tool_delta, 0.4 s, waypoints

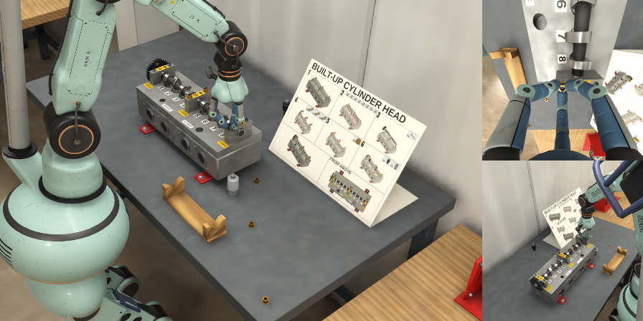R -20 982 1389, 1 100 0, 99 -1 13, 8, tips 0 -12 146, 10 7 146, -11 5 146. Base. Camera 1988, 1 62 78, 100 -1 0

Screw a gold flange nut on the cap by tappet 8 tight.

R501500499500500609492t500508496i489493494m511495494 B500500500
